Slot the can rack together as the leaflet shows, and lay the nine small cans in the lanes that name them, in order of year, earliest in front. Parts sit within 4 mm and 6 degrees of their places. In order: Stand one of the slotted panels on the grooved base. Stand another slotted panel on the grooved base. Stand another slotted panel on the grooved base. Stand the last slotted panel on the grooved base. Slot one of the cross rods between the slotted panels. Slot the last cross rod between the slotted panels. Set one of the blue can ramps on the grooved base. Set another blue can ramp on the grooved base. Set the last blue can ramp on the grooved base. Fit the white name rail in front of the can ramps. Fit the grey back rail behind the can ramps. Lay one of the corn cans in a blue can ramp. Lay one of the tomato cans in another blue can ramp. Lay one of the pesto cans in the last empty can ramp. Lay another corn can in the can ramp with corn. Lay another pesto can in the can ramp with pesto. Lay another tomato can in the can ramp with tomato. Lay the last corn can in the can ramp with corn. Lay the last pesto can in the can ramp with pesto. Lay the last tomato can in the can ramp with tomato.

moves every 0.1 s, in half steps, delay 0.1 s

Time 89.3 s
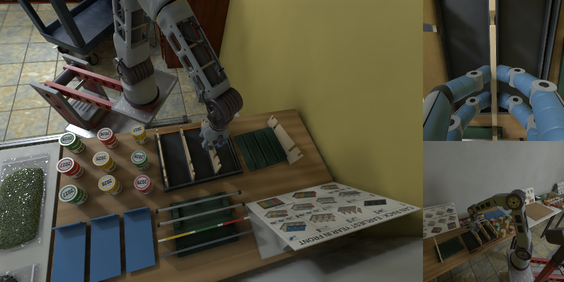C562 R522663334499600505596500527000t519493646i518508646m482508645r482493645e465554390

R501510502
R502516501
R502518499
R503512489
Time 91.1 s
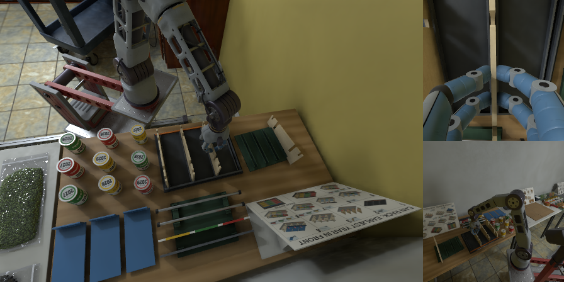C562 R523666333500600501596500527001t519492646i518509647m482509646r482492646e465555390

Ri500500499m500500499r500500499
R500502500t500500499i500500499m500500499r500500499
R500494500t500498500i500502500m500502500r500498500
R500468500t500493500i500507500m500507500r500493500
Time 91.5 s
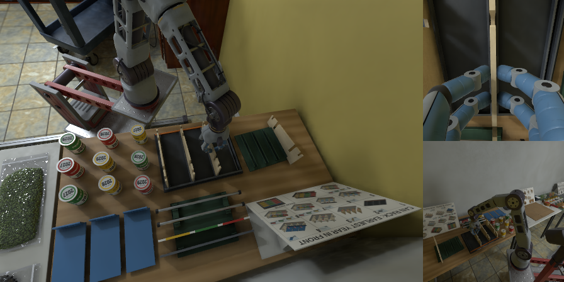C562 R522667333500600501596500527004t519490646i518511646m482511646r482490646e465555390

R506444500t500496500i500503500m500504501r500497501
R538446508t500495500i500504500m500505501r500495501
R572466517500498500500t500496500i500504500m500505501r500495501
R593484521t500496500m500503500
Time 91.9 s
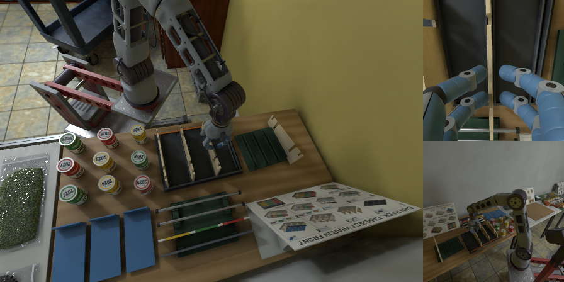C562 R528657334500600501596500527015t519485646i518515646m482516646r482485647e466554392

R600492521500498500500m500502500
R602498522
R604498520499498498500
R604498520
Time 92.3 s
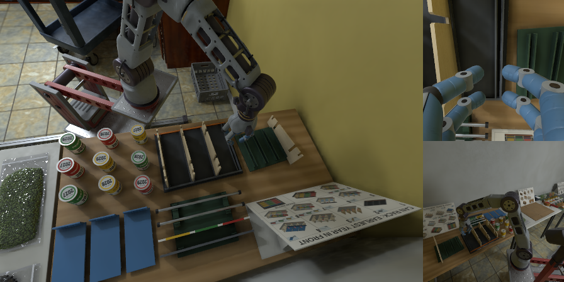C562 R549655339499600500596501529021t519481646i518519646m482518646r482481647e479560389

R602496520500498500500
R602498520500498500500
R602498520499498498500
R602496522499498498500
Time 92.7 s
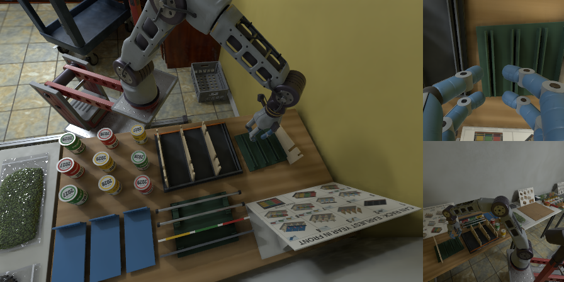C562 R572654344499600500595501530021t519481646i518519646m482518646r482481647e494568387

R602494522
R600494521500498500500
R595494518500496500500
R584496515
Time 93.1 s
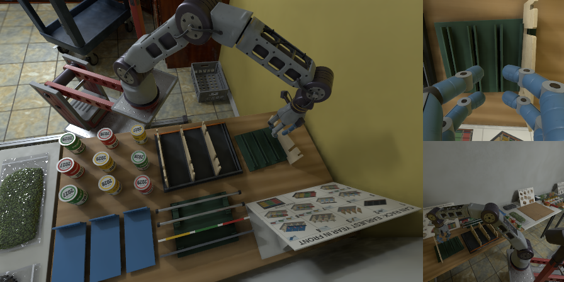C562 R593653349499600500595501532021t519481646i518519646m482518646r482481647e510582386

R566498512
R536498508
R511500503
hold
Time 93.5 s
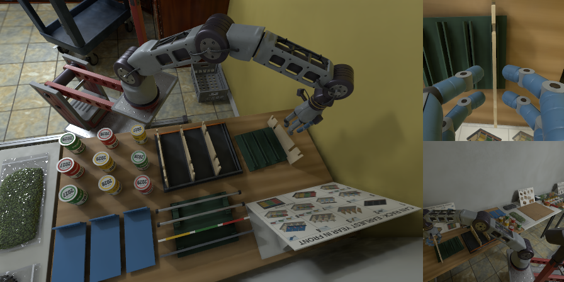C562 R605652351499600500595501533021t519481646i518519646m482518646r482481647e518591386

hold
R502520493
R503544489t500501500i500499500m500499500r500502499
R502560487t500499500
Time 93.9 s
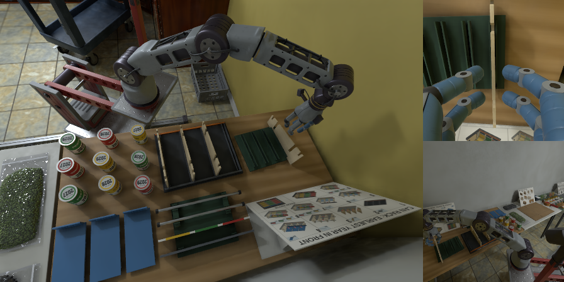C562 R605655350499600500595501533021t519481646i518519646m482518646r482481647e518592385

R504558491t500506498i500490497m500491497r500510497
R502556493t500500501i500499500m500499500r500501500
R501544498t500503501i500497501m500497501r500502501
R500526500t500502501i500498501m500498501r500502501
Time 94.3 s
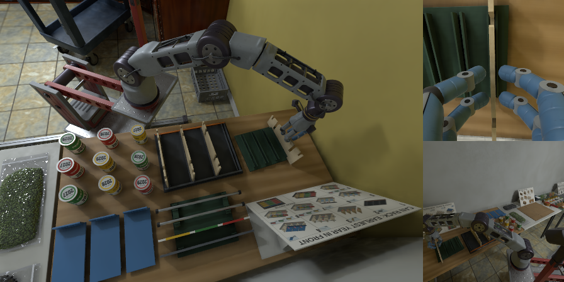C562 R606667348499600500595501533014t519484646i518514645m482514645r482486645e520594384

Rt500505500r500503501
R500500500t500505500i500495500m500495500r500505500
Rt500505500i500496500m500496500r500505500
Rt500505500i500496500m500496500r500505500
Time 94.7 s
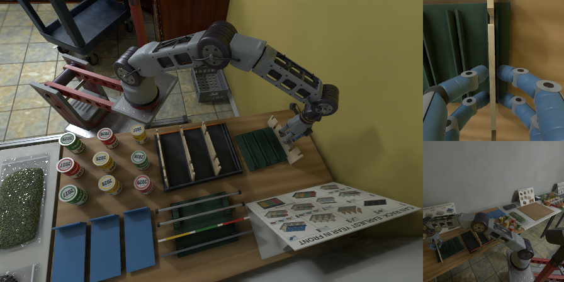C562 R606670348499600500595501533006t519489647i518511647m482511646r482489647e520594384

Rt500505500i500498500m500495500r500501500
Rt500506497i500491496m500491496r500509496
R500496500t500515491i500476487m500476487r500524487
R500480500t500524485i500464476m500465476r500535476
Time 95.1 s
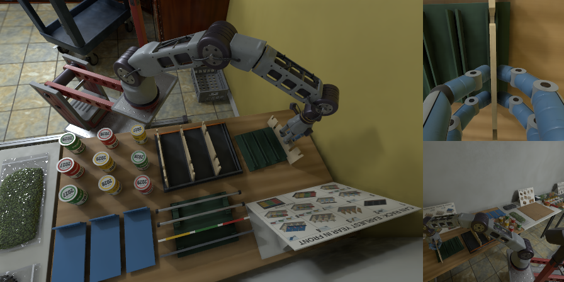C562 R606670348499600500595501533002t519491647i518509647m482509647r482491647e520594384

R500462500t500525484i500463475m500464475r500537474
R500456500r500536475
R500460500i500464476
R501476502
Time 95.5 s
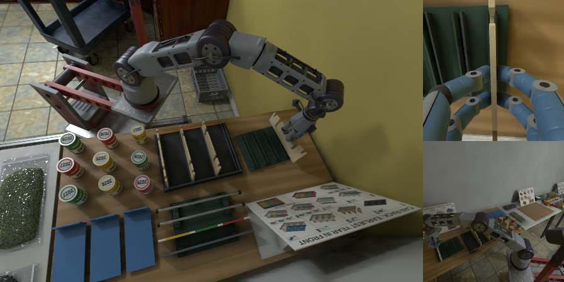C562 R606662348499600500595501533000t519493645i518508646m482508646r482492646e519593384

hold
R500500500
hold
R496500499
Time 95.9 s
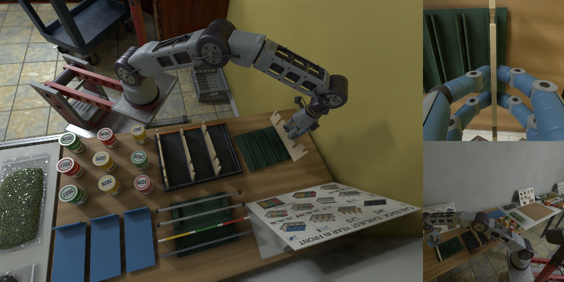C562 R606660349499600500595501533000t519493645i518508646m482508646r482493646e519593384

R470498496502500499500
R439494491502502499500
R415488487
R401492489502502501500
